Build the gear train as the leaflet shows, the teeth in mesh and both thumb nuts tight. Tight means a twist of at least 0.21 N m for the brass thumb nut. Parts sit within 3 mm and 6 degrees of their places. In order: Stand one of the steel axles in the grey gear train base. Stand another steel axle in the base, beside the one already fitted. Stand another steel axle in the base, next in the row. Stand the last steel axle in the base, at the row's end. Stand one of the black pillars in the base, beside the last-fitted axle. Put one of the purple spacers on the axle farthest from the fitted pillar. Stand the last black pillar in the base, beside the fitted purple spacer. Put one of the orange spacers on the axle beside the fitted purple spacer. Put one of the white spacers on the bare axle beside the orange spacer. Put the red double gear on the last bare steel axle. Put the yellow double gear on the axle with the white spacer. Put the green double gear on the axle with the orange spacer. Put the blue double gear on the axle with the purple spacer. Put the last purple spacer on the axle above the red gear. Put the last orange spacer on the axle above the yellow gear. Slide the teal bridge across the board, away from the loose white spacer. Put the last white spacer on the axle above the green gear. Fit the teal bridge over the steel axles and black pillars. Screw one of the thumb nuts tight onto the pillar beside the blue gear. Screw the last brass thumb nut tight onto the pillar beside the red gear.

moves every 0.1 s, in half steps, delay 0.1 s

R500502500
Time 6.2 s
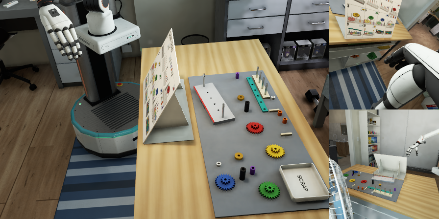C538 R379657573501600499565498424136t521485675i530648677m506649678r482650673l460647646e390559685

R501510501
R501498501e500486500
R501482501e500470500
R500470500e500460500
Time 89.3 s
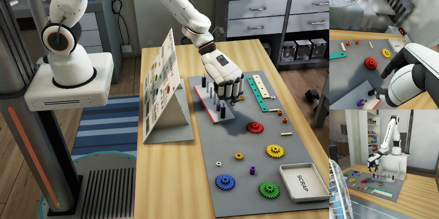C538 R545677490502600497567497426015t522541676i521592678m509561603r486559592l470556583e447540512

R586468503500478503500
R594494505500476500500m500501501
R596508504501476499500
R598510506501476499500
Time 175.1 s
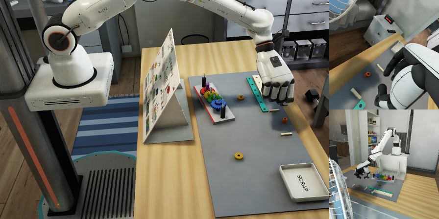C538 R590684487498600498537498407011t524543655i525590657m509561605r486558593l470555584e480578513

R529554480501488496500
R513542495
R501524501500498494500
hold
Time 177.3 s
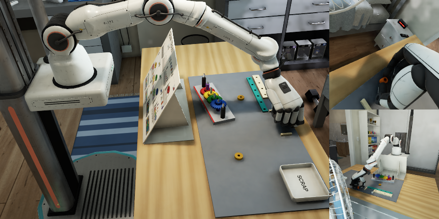C538 R598706482501600499548499412005t524548655i525586657m509561605r486558593l470555584e485595510

Rt500502500i500494500
Rt500499499i500499499
Rt500501499i500497498m500501498r500500499l500500498
Rm500500496r500500496l500500497
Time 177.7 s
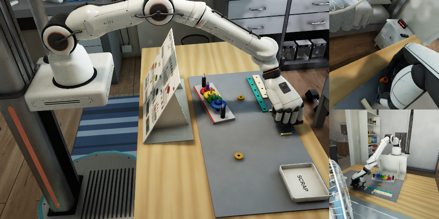C538 R598706482501600499548498412002t524548655i525582658m509561605r486558593l470555584e485595510

Rt500503499m500500495l501500496
Rm500500495r500500496l501501496
R499498499r500501496
R499482499i500497499m500501497l500501498
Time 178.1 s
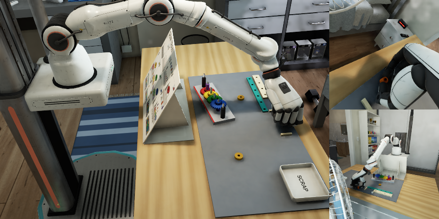C538 R598706483501600499548498412002t524549655i526581657m509562600r486557589l470556580e485595510

R493464502500502500500
R472454518500512500500
R448456536499524501500
R430466547499530501500
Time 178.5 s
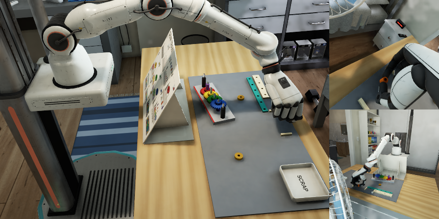C538 R596700484501600499544498410002t524549655i526581657m509563597r486558586l470557578e484589511

R418474547499534501500
R417476549499536501500
R420476549497536503500
R420478551499538504500
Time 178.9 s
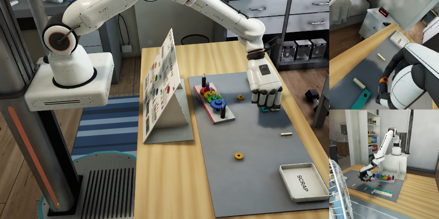C538 R580693494502600498521497402002t524549655i526581657m509563597r486558586l470557578e479576518

R417478552499538504500
R419480550499536504500
R417482549500536503500
R416482547502536504500
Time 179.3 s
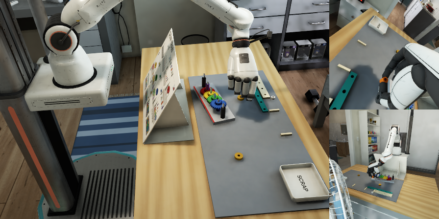C538 R563688504501600496494496400002t524549655i526581657m509563597r486558586l470557578e474568524

R416480547502536504500
R418480547499538504500
R423484546499536504500
R428492543500534503500
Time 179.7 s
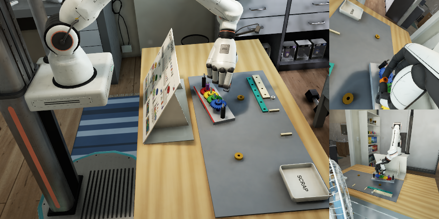C538 R546683515500600495467496406002t524549655i526581657m509563597r486558586l470557578e468562529

R434500537500530503500
R454518523502520504500
R478530509502510504500
R493524502
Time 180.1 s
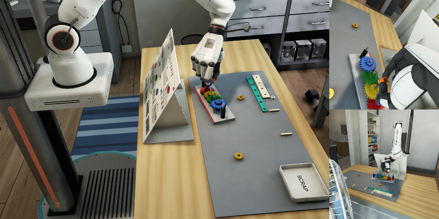C538 R533683522499600495449495414002t524549655i526581657m509563597r486558586l470557578e466559531

R497510500
hold
hold
hold
hold
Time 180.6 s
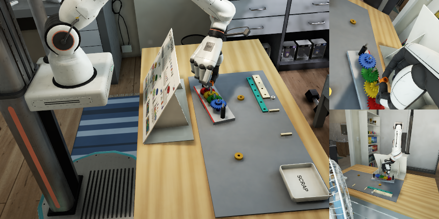C538 R532686523497600496448495415002t524549655i526581657m509563597r486558586l470557578e467561532

hold
R498500496
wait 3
R497502500
R497504500
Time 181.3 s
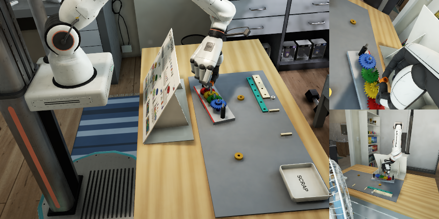C538 R532686522497600496448495415002t524549655i526581657m509563597r486558586l470557578e467561532

R496506502
R497508500
R496510499499500501500
R497512497
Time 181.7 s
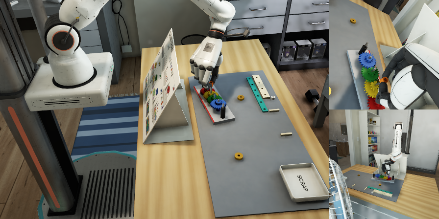C538 R532687523497600496448495415002t524549655i526581657m509563597r486558586l470557578e467561532

R499512499
R499508499
R497506497
R497508497
